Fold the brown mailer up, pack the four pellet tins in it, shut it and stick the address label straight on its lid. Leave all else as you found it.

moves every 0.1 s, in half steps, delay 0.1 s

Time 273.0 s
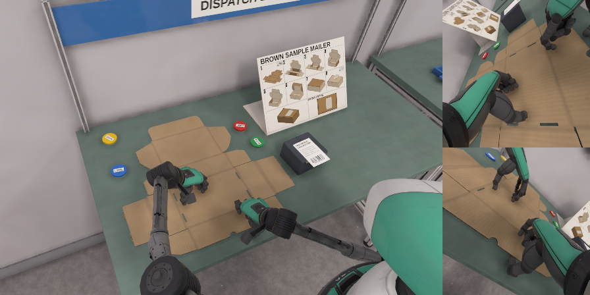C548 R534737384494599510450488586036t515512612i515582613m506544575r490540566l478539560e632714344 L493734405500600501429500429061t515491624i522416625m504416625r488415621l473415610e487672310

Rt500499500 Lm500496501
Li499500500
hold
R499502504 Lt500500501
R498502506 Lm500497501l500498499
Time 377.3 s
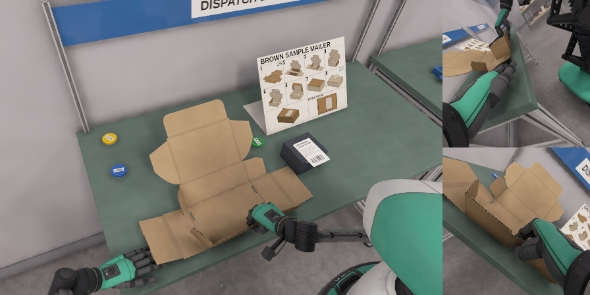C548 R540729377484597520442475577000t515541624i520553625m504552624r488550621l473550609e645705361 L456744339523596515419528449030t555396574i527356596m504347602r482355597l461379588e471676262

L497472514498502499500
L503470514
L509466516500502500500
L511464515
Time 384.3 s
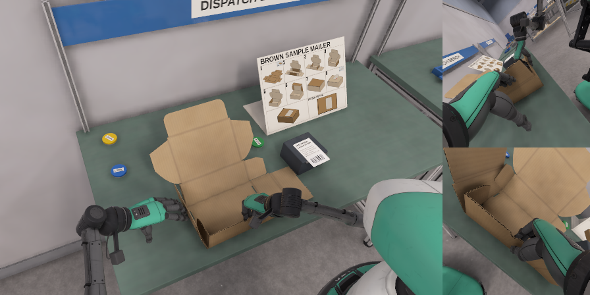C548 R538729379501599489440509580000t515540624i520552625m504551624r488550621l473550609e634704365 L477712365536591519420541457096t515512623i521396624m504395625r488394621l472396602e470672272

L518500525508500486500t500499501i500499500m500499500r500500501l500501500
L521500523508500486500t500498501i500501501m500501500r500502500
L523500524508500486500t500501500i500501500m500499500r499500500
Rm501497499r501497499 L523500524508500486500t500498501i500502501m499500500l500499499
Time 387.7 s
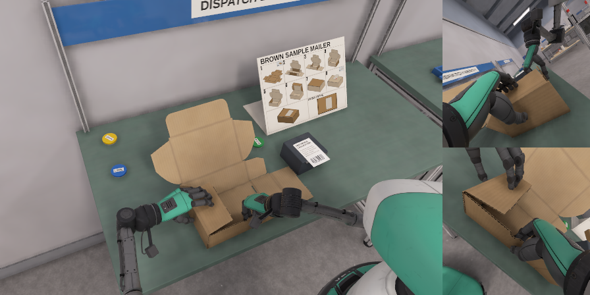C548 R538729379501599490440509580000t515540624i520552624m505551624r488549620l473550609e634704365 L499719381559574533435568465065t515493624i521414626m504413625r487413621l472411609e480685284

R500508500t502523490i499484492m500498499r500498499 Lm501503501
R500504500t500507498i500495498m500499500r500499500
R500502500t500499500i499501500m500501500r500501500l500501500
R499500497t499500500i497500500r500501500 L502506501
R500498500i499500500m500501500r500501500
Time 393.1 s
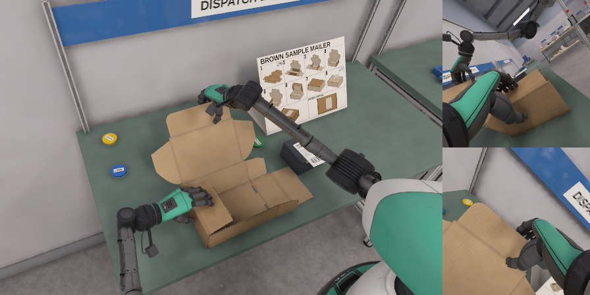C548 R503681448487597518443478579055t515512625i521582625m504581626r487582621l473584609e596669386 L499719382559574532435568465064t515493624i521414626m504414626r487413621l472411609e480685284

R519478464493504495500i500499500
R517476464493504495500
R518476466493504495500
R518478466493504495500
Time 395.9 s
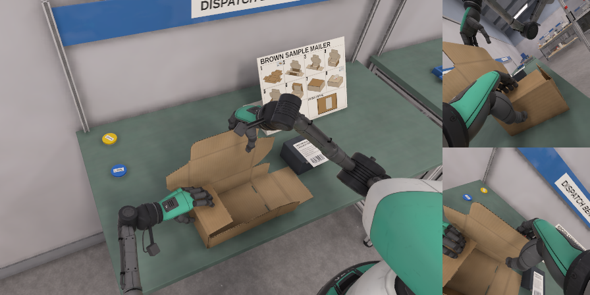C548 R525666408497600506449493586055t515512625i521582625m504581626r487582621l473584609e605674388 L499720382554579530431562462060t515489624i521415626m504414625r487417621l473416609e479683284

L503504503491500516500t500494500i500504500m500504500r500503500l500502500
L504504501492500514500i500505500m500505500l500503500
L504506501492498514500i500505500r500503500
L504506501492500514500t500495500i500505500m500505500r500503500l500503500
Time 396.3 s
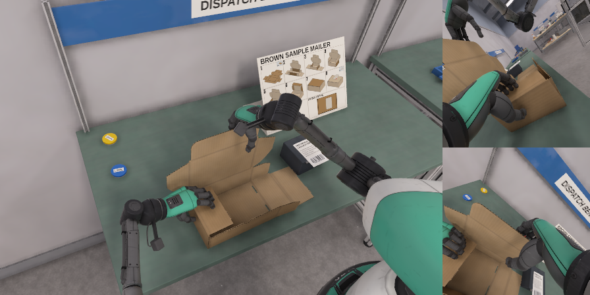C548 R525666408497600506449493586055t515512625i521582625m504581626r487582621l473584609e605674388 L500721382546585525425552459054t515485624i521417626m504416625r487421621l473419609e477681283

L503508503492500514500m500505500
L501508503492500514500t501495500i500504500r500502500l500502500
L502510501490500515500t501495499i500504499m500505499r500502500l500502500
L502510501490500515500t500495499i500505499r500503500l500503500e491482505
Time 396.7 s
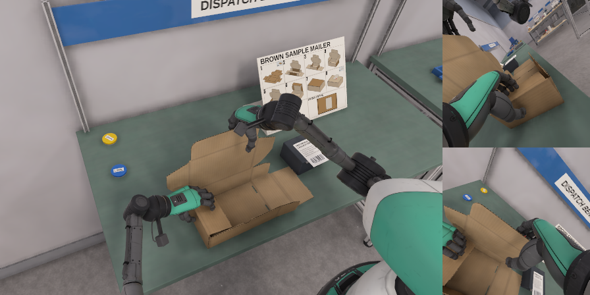C548 R525666408497600506449493586055t515512625i521582625m504581626r487582621l473584609e605674388 L500722382536591520420542457049t515483625i521420626m504419625r487423622l473421609e476679284

L502512501490500515500t500495499m500505499r500503500
L502512501491500516500i500504500m500504500r500501500l500502500
L500512500491500516500t500495500r500501500l500502500
L498512499492500514500i500503500r500501500
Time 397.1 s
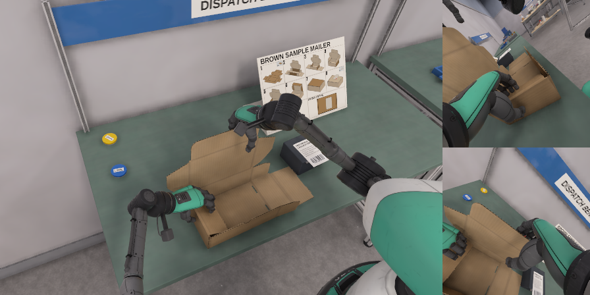C548 R525666408497600506449493586055t515512625i521582625m504581626r487582621l473584609e605674388 L500724382526596514416530454042t515480624i521423625m504423625r487425621l473424609e475676286

L498510499492500514500t500496500i500503500m500502500r500502500l500502500
L500510500492500514500t500497500i500504500m500503500l500502500
Lt500497500m500504500r500502500l500503500
Lt500497500i500504500r500502500
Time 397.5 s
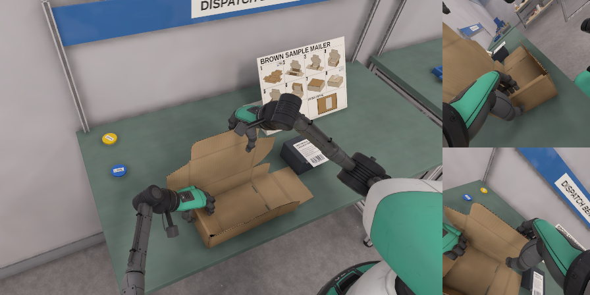C548 R525666408497600506449493586055t515512625i521582625m504581626r487582621l473584609e605674388 L499726382517598509414519453036t515477624i521426625m504425625r487427621l472427609e474674287

L498502499t500496499m500503500r500501500l500502500
Lt500495499i500504500m500503500l500502500
Lt501493499i500504500m500503500r500501500
Lt501493499i500505500m500504500
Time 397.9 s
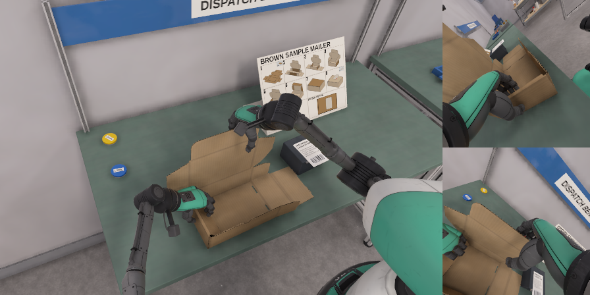C548 R525666408497600506449493586055t515512625i521582625m504581626r487582621l473584609e605674388 L499726382516598509414519453033t515475624i521428625m504427625r487428621l472429609e474674287

Lt501491498i500506499m500504499l500502500
Lt501490498i500507499m500505499r500501500l500502500
Ll500502500
Lt500493499i499504499r500501500
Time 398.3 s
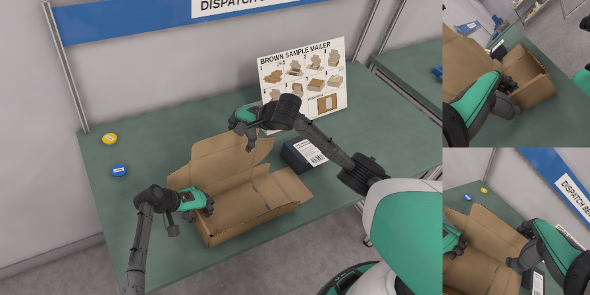C548 R525666408497600506449493586055t515512625i521582625m504581626r487582621l473584609e605674388 L499727382516598509414519453028t515473623i521430625m504430625r487429621l472431609e474674287

L502500501499500502500t500490498i499506499r500502500l500501500
L500502500496500505500i499505499
L500504500494500509500t501486496i500507498m500504499r500502500
L500504500494500509500t501486496i500507498m500504499r500502500
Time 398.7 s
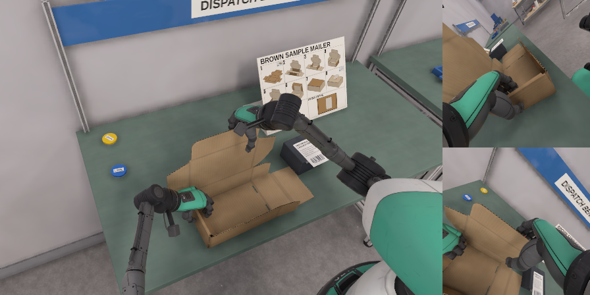C548 R525666408497600506449493586055t515512625i521582625m504581626r487582621l473584609e605674388 L498727381514599507413516452024t515471623i521432625m504431625r488431621l472432609e474674287

L501504498494500509500t501485496i500509498m500506499r500502500l500502500
L501504498497500507500t501485496r500502500
L501504498497500507500t501485496i500509498m500505499r500502499l500503500
L499506497495500507500t501484495m500506498r500502499
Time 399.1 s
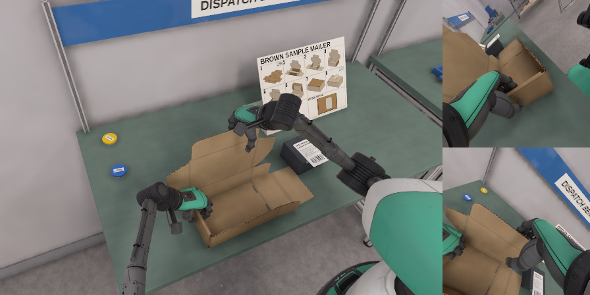C548 R525666408497600506449493586055t515512625i521582625m504581626r487582621l473584609e605674388 L498727381508600505413509452017t515467623i521435625m504434624r488433621l472434609e474672288

L497508497495500507500i500510497r500502500l500502500
L495510496494500509500i499511497m501507498r500501500
L495510496495500507500r500501500l500501500
L495510496496500505500
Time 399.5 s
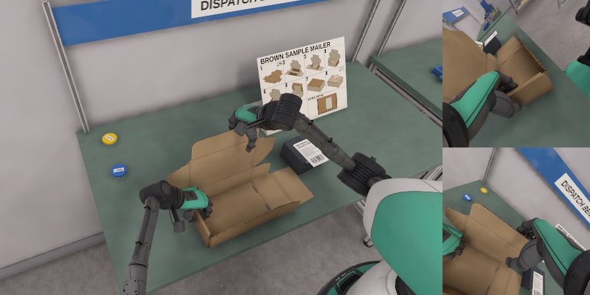C548 R525666408497600506449493586055t515512625i521582625m504581626r487582621l473584609e605674388 L497727381503600502412504452016t515466623i521435624m504435624r487434621l472436609e474671289

hold
hold
hold
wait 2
L495508496499500497500t503476491i500515496m500509498r500503499
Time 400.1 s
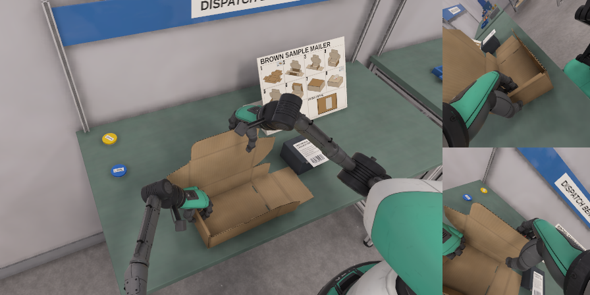C548 R525666408497600506449493586055t515512625i521582625m504581626r487582621l473584609e605674388 L497727381502600502412503452016t515466623i520435624m504435624r487434621l472437609e474671289

L496504499501500496500t503474489i500516495m500509497
L496502499501500496500m500510497l501501500
L498502499502500494500t503474489
L499500497503500493500
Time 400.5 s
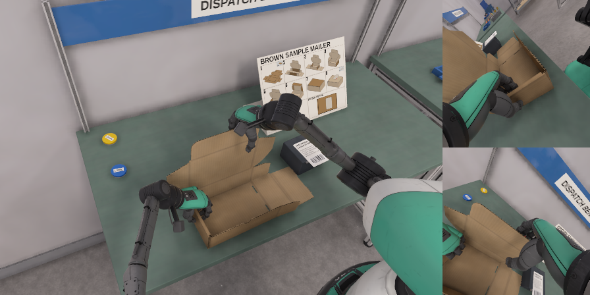C548 R525666408497600506449493586055t515512625i521582625m504581626r487582621l473584609e605674388 L497727381506600503412507452015t515465623i521436625m504435625r487435621l473437609e474672288

L497500497503500493500r501503499
L494500498503500493500
L494500498506500491500
L494500498506498490500t502474489i499517494m500511496l500502500
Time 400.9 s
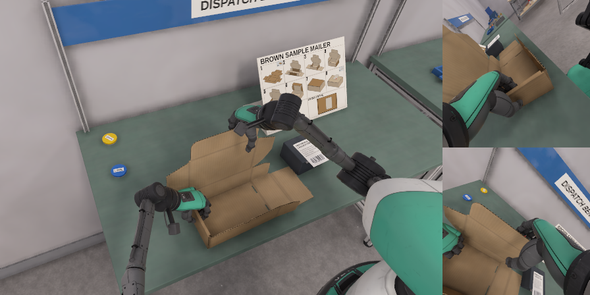C548 R525666408497600506449493586055t515512625i521582625m504581626r487582621l473584609e605674388 L497727381511599506413513453012t516464623i521437625m504436625r488436620l473437609e474673287

L495500496506498490500
L494500498505500493500
L498500499r500502500l501504499
Li499515495m501509497r500501500
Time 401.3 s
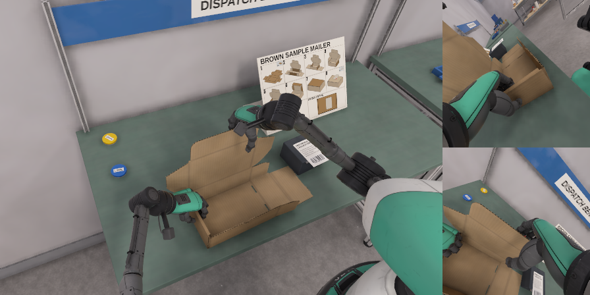C548 R525666408497600506449493586055t515512625i521582625m504582626r487582621l473584609e605674388 L496727380516598509414519453004t515459622i521441624m504440624r488438620l473438609e474675286

hold
hold
Li499515494m500509496r500501500
hold
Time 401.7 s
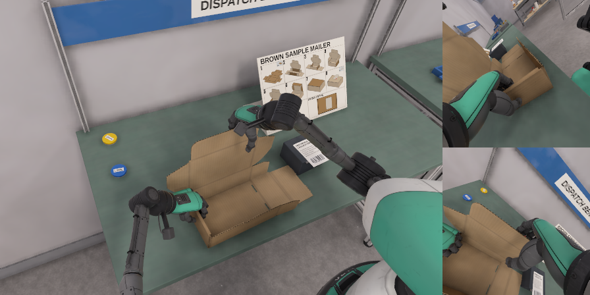C548 R525666408497600506449493586055t515512625i521582625m504582626r487582621l473584609e605674388 L496727380516598509414519453004t515460622i520441624m503441624r488439620l472439609e474675286

hold
hold
hold
L501498498
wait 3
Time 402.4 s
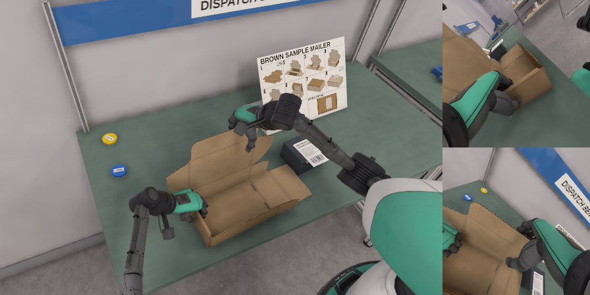C548 R525666408497600506449493586055t515512625i521582625m504582626r487582621l473584609e605674388 L496727380516598509414519453004t515460622i520441624m503441624r488439620l473439609e474675285

L502502501497498503500
L501504503495498507500
L501506503497500507500
L502506501496500509500
L502508501493500512500e496486509
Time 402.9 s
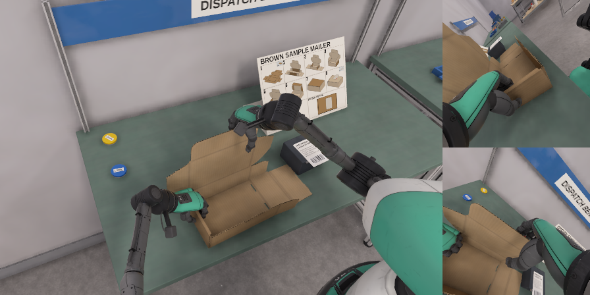C548 R525666408497600506449493586055t515512625i521582625m504582626r487582621l473584609e605674388 L496728380512599507413514453004t515460622i520441624m503441624r488439620l473439609e474674287

L504508501490500515500
L504508501489500517500
L502508501489500517500
L502510501492500514500t502478490i501514495m501508497r500501500l499502500
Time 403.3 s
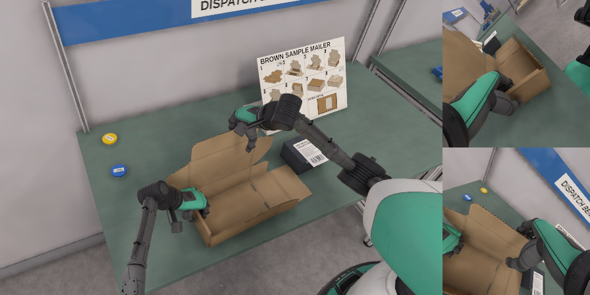C548 R525666408497600506449493586055t515512625i521582625m504582626r487582621l473584609e605674388 L496728380502600501412502452004t515460622i519441624m503441624r488439620l473441609e473670290

L500510500494500510500t502477490l499500500
hold
Lm501508497l500501500
hold
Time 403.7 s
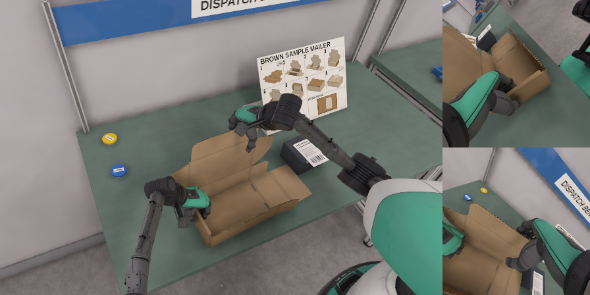C548 R525666408497600506449493586055t515512625i521582625m504582626r487582621l473584609e605674388 L496728381496600498412495452004t516460623i522442624m504442624r488440620l472442609e474670291

hold
R495492507 L499510497
R492484514
R491478516
R491478516
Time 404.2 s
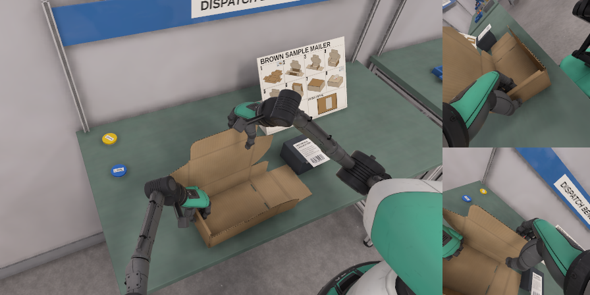C548 R524664410497600506449493586055t515512625i521582625m504582626r487582621l473584609e603671388 L496728381496600498412495452004t516461623i522442624m505442624r488440620l472442609e474669291

R494472509
R499468502 Lt501477489r500501500l501501500
R501466498
R502470494t500503500i500497500m500497500r500497500l500498500
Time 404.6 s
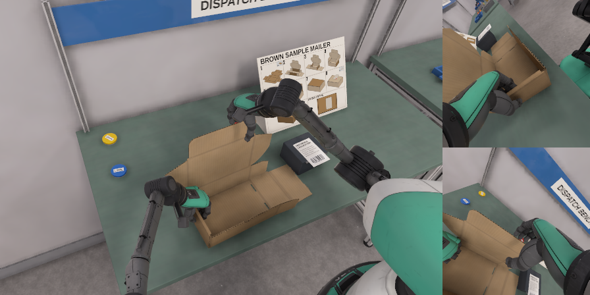C548 R523657411497600506449493586055t515512625i521582625m504582626r487582621l473584609e601667389 L496728381496600498412495452004t516461623i522442624m505442624r488440620l473443609e474669291

R504486474504498501500t500504500i500498500m500499500r500496500l500496500
R507504449509494506500t501513499i500494500m500496499r500494500l500494500
R511516435510490506500t500503500i500496500m500495500r500496500l500497500
R511518435510490506500t500504500i500495500m500492500r500495500l500496500
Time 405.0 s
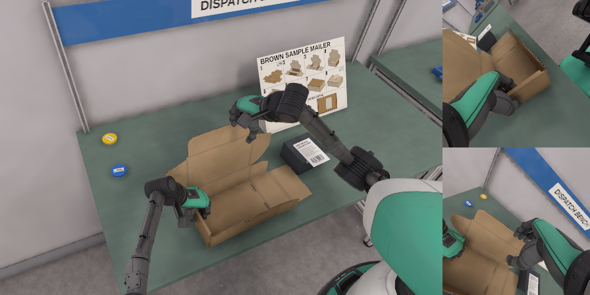C548 R525657402493599511446487583042t515520624i521577625m504578625r487577622l473579609e602670388 L496728381496600498412495452004t516461623i522442624m505442624r488441620l473443609e474670291

R509518435510490506500t500503500i500495500m500495500r500495500l500496500
R506520436510492508500t500504500i500495500m500495500r500495500l500496500
R499540444512492509500t500504500i500495500m500495500r500495500l500496500
R490560451513492510500t500504500i500495500r500495500l500496500
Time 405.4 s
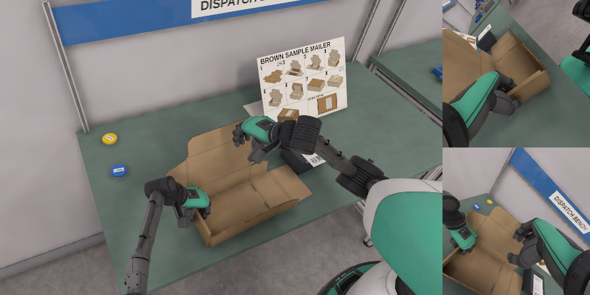C548 R526662389486597518442477578033t515523624i521571625m504571625r487571622l473575609e605677386 L496727381496600498412495452004t516461623i522442624m505442624r488441620l473443609e474669291

R486572455513492512500t500504500i500496500m500496500l500496500
R484574455513492512500t500507498i500497499m500498499r500496500l500495500e538540487
R484574455514492512500t500501500i500498500m500498500r500498500l500499500 Lt501477490r500501500l501502499
R484574455514492512500t500502500r500497500l500496500
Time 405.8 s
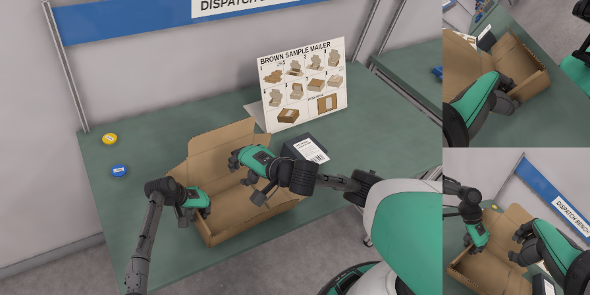C548 R522677380477593528440464572023t515528623i521567625m504567625r487567622l473570609e612686383 L496728381496600498412495452004t516461623i522442624m505442624r488441620l473443609e474670291

R486574455514494512500t501510498i500494499m500497499
R487570458513494512500t500502500i500498500m500498500
R492546471508494507500t500509498i500495499m500497499
Rt499496502i500501501m499499501
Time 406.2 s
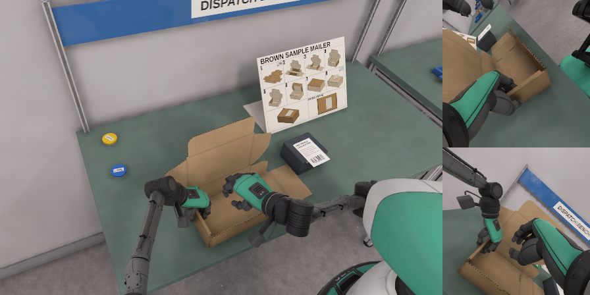C548 R519690372469589535440454565016t516533623i521563625m505564625r487565621l473567609e618692379 L496727381496600498412495452004t515461623i522442624m505442624r488441620l473443608e474670291

Rt500503500i500498500m500499500
Rt499495502i500502501m500501501
Rt500497500 Li499513495r500502500
hold
Rt500498500
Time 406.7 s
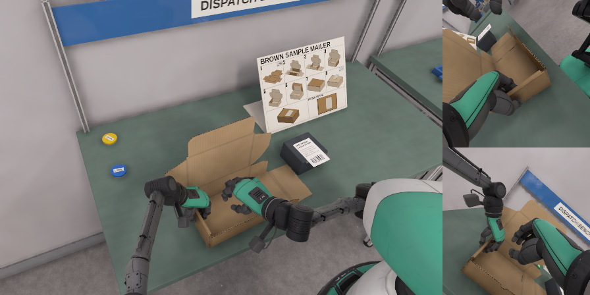C548 R519690372469589534440454565018t515531624i521564625m504564626r487565621l473567609e618692379 L496727381496600498412495452004t516461623i522442624m505442624r488441620l473443608e474670291

R499500504
Lm500507497r500503499l500501500
hold
R498500499
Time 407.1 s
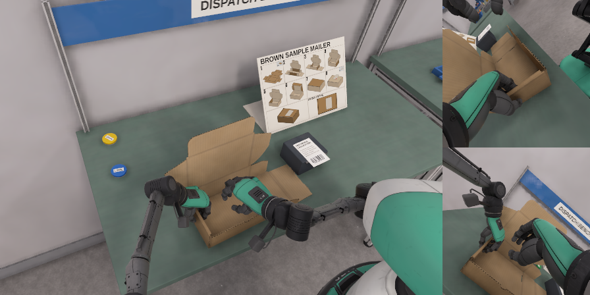C548 R519690372469589534440454565020t515529624i521564626m504565626r487565621l473567609e618692379 L496727381496600498412495452004t516461623i522442624m504442624r488442621l473443609e474670291

hold
Rt504502500i500505501
Rt527513497i501526501m499512503r500506502l500501500
Rt546532485i503552492m499545503r498527503l496511500
Rt547549469i505566477m500573488r496557493l493524497
Rt523557457i504551474m501569478r496568478l489542486
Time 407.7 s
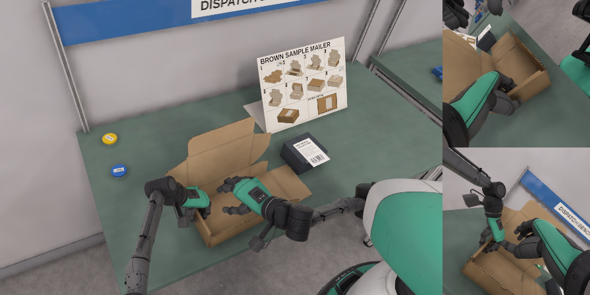C548 R519690372469589534440454565038t560556613i524612620m503606629r485591625l469578609e618692379 L496727381496600498412495452004t516461623i522442624m504442624r488442621l473443609e474670291

Rt499548461i503527482r497548478l490543478
Rt491527477i501509492r499522485l494531480
Rt494508493i499499501m500502498l498513490 Li498512496m500506498r500504498
Rt498493507i493478517m499479513r501492506l500502498
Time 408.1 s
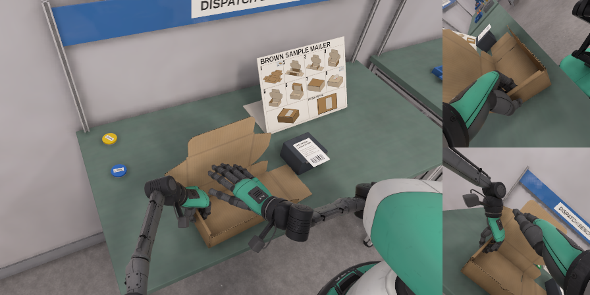C548 R519690372469589534440454565027t561601575i526639602m504647608r483639603l460621588e618692379 L496727381496600498412495452004t515461623i522442624m504442624r488442620l473443609e474670291

Rt493478513i490444527m499432515r502453518l502480513
Rt482466512i493420520m501404483r506412497l511438511
Rt469457502i497430507m502421456r507413461l516422483
Rt470463494i500459497r505447450l514441460
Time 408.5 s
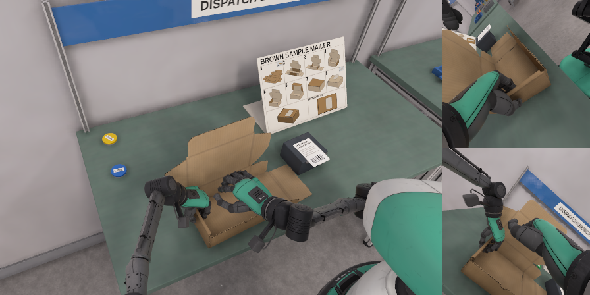C548 R519690372469589534440454565000t544570588i516564628m505552600r488554604l469562600e618692379 L496727380496600498412495453004t515461623i520442624m504442624r488442620l473443609e474670291

Rt480476493i501485497r502485466l509475462
Rt489489495i501495499l504497484
Rm501499495r500500494l501500494
R492510499t497498498 Lt499483493i500509497m500504499r501503499l500502500
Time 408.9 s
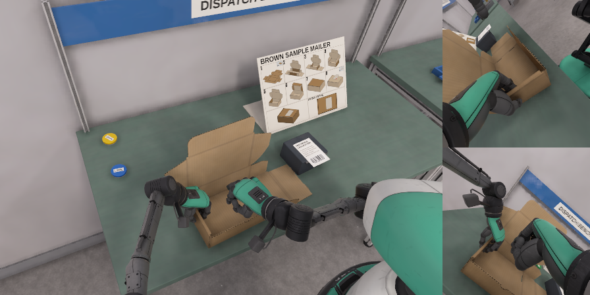C548 R519690372469589534440454565000t523545582i517549625m506544577r490539570l478538563e618692379 L496727380496600498412495453004t515461623i520442624m504442624r488442620l473443609e474670291

R480526496 Lt499487495i500507498m500503499r501502499l499501500
R471540493m500500499e488506491 Lt499489496i501505499m500502500
R467544491 Lt500490497i500504499r500501499
R467544491 Lt500491497i500504499m501501500
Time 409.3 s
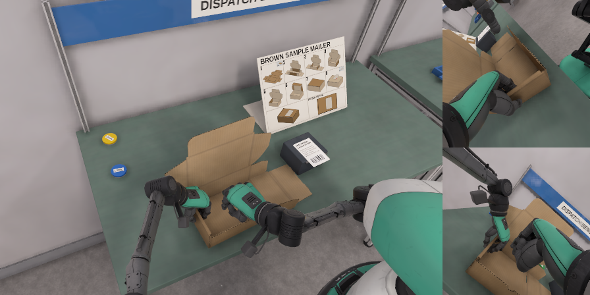C548 R514697371469589534440454565000t521544581i518547624m506543574r490540567l478539560e616693377 L496728381496600498412495453005t515461623i521441625m504441625r488442620l472444609e474670291

R467544491 Lt500492498i500503499
R467542491 Lr500501500l501500500
R467542491 Li500504499m500503500l501502500
R474540494
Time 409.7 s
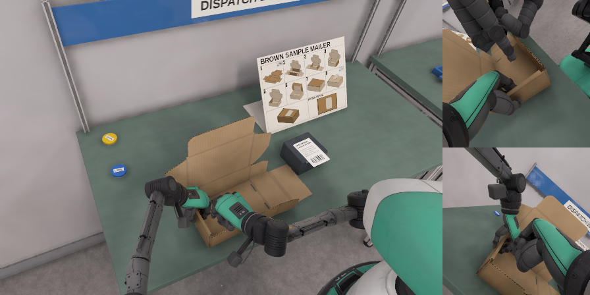C548 R508706369469589534440454565000t521544581i518547624m506543574r490540567l478539560e612696373 L496728381496600498412495452006t515462624i521441625m504441625r488442620l472443609e474670291

R485532500e497504497
R495526502 Li500505499
R498524506 Lm500503499
R499518504 Li500504499
